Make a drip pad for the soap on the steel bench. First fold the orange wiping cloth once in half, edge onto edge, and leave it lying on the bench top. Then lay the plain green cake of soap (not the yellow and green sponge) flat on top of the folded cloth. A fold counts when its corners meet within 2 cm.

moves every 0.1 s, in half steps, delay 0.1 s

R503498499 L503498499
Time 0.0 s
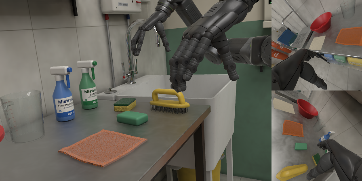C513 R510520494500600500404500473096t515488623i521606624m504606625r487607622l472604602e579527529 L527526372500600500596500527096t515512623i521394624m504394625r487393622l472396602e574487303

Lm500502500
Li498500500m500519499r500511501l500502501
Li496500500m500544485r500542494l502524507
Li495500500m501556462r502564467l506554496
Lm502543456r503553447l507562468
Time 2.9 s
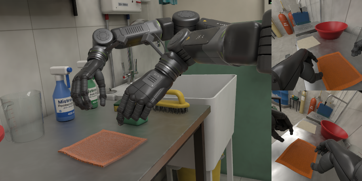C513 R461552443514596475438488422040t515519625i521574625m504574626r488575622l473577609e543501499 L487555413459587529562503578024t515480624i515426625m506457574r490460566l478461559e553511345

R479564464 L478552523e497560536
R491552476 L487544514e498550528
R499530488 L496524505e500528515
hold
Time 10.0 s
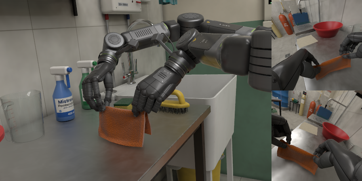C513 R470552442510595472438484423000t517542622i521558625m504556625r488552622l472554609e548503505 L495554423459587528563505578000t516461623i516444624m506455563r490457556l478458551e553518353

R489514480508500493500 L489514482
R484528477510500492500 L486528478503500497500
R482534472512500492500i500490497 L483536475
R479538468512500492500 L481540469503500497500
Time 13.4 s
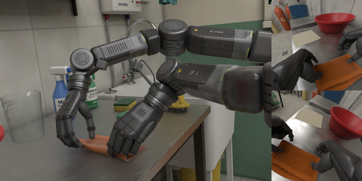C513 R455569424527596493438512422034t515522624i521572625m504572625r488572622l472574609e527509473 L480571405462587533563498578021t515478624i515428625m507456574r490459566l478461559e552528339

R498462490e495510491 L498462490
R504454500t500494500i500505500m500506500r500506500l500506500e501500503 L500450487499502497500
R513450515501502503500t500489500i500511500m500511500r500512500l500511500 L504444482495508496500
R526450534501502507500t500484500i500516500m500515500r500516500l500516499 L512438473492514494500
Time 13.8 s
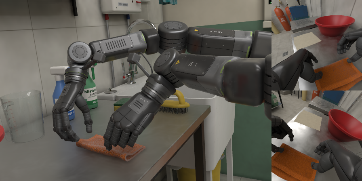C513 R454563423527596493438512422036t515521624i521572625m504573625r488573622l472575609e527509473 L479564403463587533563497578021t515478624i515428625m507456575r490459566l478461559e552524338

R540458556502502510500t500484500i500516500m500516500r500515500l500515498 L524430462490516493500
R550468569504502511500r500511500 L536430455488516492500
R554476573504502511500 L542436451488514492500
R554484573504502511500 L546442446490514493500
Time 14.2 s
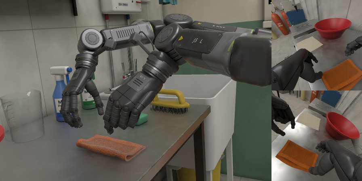C513 R461556433522597494436509424072t515504624i521591625m504591626r487591622l472593608e534503487 L484552396470590531570499571021t515478624i515428625m507456575r490459566l478461559e554517330

R554490573504502511500t500499500 L550446444491516491500
R556494574504502511500 L553454441491516491500e523468440
R556496574504500511500 L557458443488516492500
R555498576504500511500 L554464450490514493500
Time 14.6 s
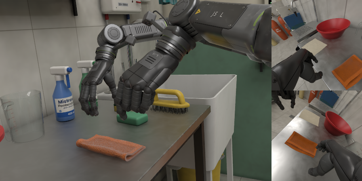C513 R471554448514599496434506425076t515501624i521592625m504592625r487593622l472594607e547502504 L493542386478594527577500564021t515478624i515428625m507456575r490459566l478461559e557511318

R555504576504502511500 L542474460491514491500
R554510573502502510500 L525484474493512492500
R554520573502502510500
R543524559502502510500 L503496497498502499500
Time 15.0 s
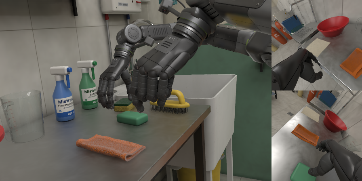C513 R481555463506600498433503426076t515501624i521592625m504592625r487593622l472594607e561508518 L502537377485596522583500556021t515478624i515428625m507456575r490459566l478461559e562508310

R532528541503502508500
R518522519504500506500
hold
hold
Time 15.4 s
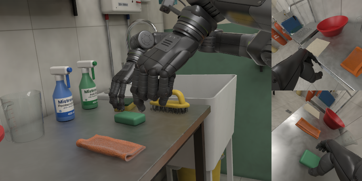C513 R487560472500600499432500426076t515501624i521592625m504592625r487593622l472594607e571517525 L502536377486597522584500555021t515478624i515428625m507456575r490459566l478461559e562507309

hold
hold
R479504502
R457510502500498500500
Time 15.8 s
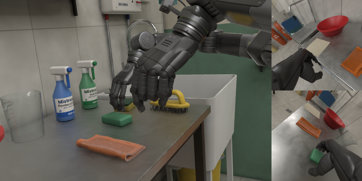C513 R487561472500600500433500426076t515501624i521592625m504592625r487593622l472594607e571518525 L502537377486597522583500555021t515478624i515428625m507456575r490459566l478461559e562507309

R444512503
R446514502500498500500
R466520502
R488530501
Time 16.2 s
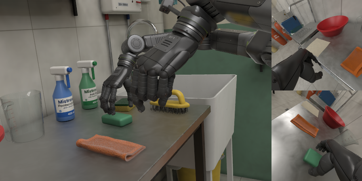C513 R478564473500600500433500425076t515501624i521592625m504592625r487593622l472594607e563512521 L502537377486597522583500555021t515478624i515428625m507456575r490459566l478461559e562507310

R502536501
R504534500
R503524499
hold
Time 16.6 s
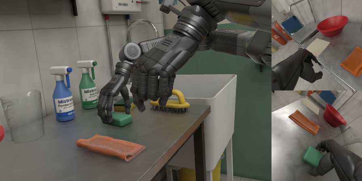C513 R476570473500600500434500425076t515501624i521592625m504592625r487593622l472594607e562513520 L502536377486597522583500555021t515478624i515428625m507456575r490459566l478461559e562507310

hold
Rt500503500i500497500m500497500r500498500l500498501
Rt500505500i500495500m500495500r500496500l500497501
Rt500505500i500495500r500496500l500496501
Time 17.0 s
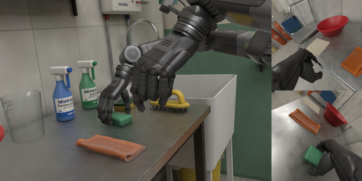C513 R476572473500600500434500425073t515502624i521591625m504591625r488592622l472593608e561513520 L502537377486597522583500555021t515478624i515428625m507456575r490459566l478461559e562507310

Rt500505500i500495500m500495500r500495500l501497501
Rt500505500i500495500m500495500r500495500l500493501
Ri500495500m500495500r500495500l500493501
Rt500504500i499500500m500495500r500495500l500495500
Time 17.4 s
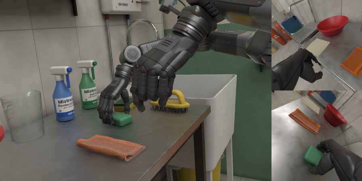C513 R476572473500600500434500425061t515509624i521585625m504585625r488586622l472587609e562513520 L502537377486597522583500555021t515478624i515428625m507456575r490459566l478461559e562507310

Rt500504500i500502500m500495500r500495500l500497500
Rt499500500i500499500m500499500r500495500l500496500
Rt500510500i500493500m500498500r500495500
Rt501522497i500487499m500495499r500498500
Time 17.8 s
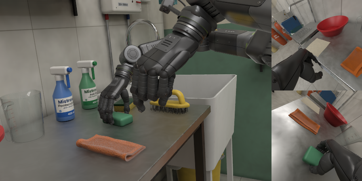C513 R476572473500600500434500425059t515509624i521584625m504582626r487581622l472581610e562513520 L502537377486597522583500555021t515478624i515428625m507456575r490459566l478461559e562507310

Rt502531494i500485498m500493498r500497499
Rm500493498r500496499
Rt501530494i500483498m500490498
Rt500529494
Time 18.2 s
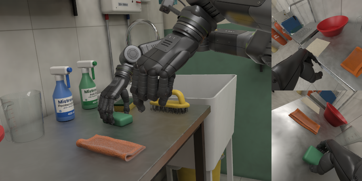C513 R476572473500600500434500425054t517513624i521582625m504582625r487581621l472580609e562513520 L502537377486597522583500555021t515478624i515428625m507456575r490459566l478461559e562507310

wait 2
R502480495
R501464487500498500500
R500444462e489488491
R501436436e480478482
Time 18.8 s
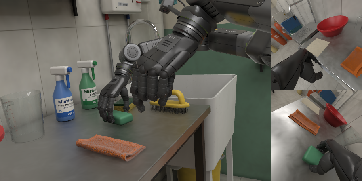C513 R476569472500600500434500425054t516512625i521582625m504581625r487581621l472580609e561512519 L502537377486597522583500555021t515478624i515428625m507456575r490459566l478461559e562507310

R501442412500498500500t499530494r501496500l501499500 L503498497
R498452403501496503500
R497470400
R496478397500498500500
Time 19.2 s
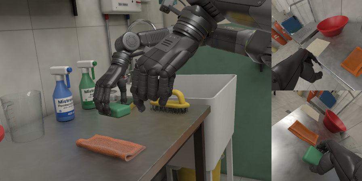C513 R475559458500600500435500424054t516512625i521581625m504581625r488581622l473580609e556507515 L502536377486597522583500555021t515478624i515428625m507456575r490459566l478461559e562507309

R496488397498498499500
R499494396500496500500
R498504398
R498512403499498502500
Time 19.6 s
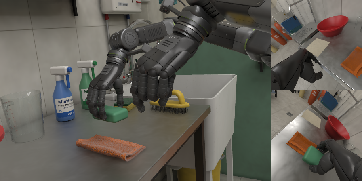C513 R474557437500600500437500423054t516512625i521581625m504581625r488581622l473580609e548500505 L502537377486597522583500555021t515478624i515428625m507456575r490459566l478461559e562508310

R499520425t498530494l500499500
R502524453499498502500
R502514481
R502504495
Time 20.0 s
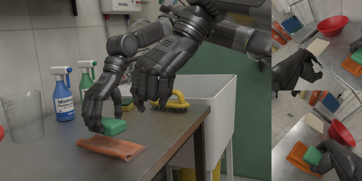C513 R473561422500600500437500422054t515512625i521581625m504581625r488581622l473581609e542497495 L502537377486597522583500555021t515478624i515428625m507456575r490459566l478461559e562507310

hold
hold
R503496497500500500500
hold
hold
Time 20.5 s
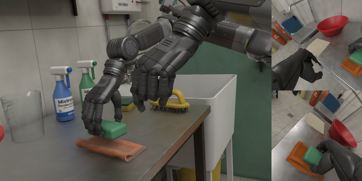C513 R473562421500600500438500422054t515512625i521581625m504581625r488581622l472581609e541497495 L502537377486597522583500555021t515478624i515428625m507456575r490459566l478461559e562507310

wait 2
R508506497
R511518496
R511528496500498500500t501530494i499484498m501491499l500498500
R508528497
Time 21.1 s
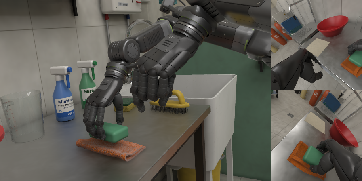C513 R474564421500600500438500422054t515512625i521581625m504581625r488581622l472581609e541498495 L502537377486597522583500555021t515478624i515428625m507456575r490459566l478461559e562507310

R505522498
R504514500
R503504499
R503500499
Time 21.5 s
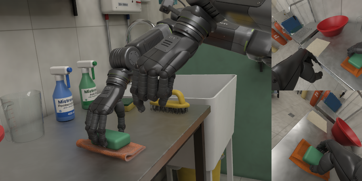C513 R475569421500600500439500421054t515512625i521581625m504581626r488581622l472580609e540499495 L502537377486597522583500555021t515478624i515428625m507456575r490459566l478461559e562507310

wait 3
R503498499t500523496i500488498m500493498r500497500
Rt500508500i500496500m500498500r500499500l500499500
Rt500499500i500501500m500501500r500501500l500501500
Rt500499500i500501500r500502500l500502500
Rt500499500i500502500m500502500r500503500l500503500
Rt500498500i500502500m500503500r500503500l500503500
Rt499494500i500506500m500506500r500505500l500507500
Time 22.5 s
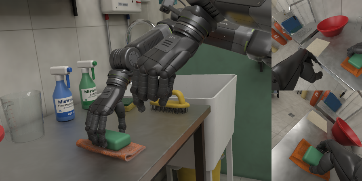C513 R475569421500600500439500421059t516509625i521583625m504583626r488583622l472582609e540499495 L502537377486597522583500555021t515478624i515428625m507456575r490459566l478461559e562507310

Rt499491500i500509500m500508500r500508500l500510499
Rt500494500i500506500
Rl500504499
R503494499
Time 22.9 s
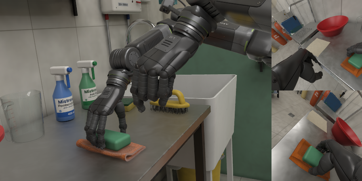C513 R475569421500600500439500421074t515502625i521591625m504590626r487591622l472592608e540500495 L502537377486597522583500555021t515478624i515428625m507456575r490459566l478461559e562507310

R503476499
R504454502
R507426510
R511408518t500501500
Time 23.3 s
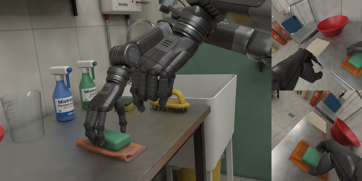C513 R475566421500600500438500421075t515502625i521591625m504591626r487592622l472593608e541498495 L502537377486597522583500555021t515478624i515428625m507456575r490459566l478461559e562507310

R518400532
R523406546
R527416561
R529426566
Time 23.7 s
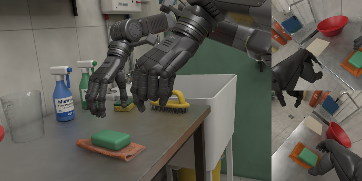C513 R478548427500600500438500421074t515502625i521591625m504591626r487592622l472593608e548494501 L502537377486597522583500555021t515478624i515428625m507456575r490459566l478461559e562507310

R528444563
R526460554
R516480532
R508492510
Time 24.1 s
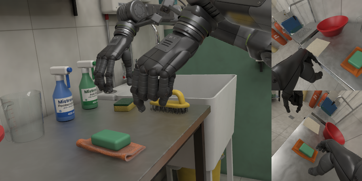C513 R483536440500600499438499421074t515502625i521591625m504591626r487592622l472593608e556495509 L502537377486597522583500555021t515478624i515428625m507456575r490459566l478461559e562508310

hold
hold
hold
hold
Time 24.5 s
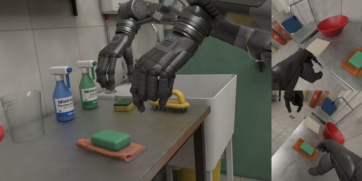C513 R483536441500600500439500421074t515502625i521591625m504591626r487592622l472593608e557495510 L502537377486597522583500555021t515478624i515428625m507456575r490459566l478461559e562508310

hold
hold
hold
hold
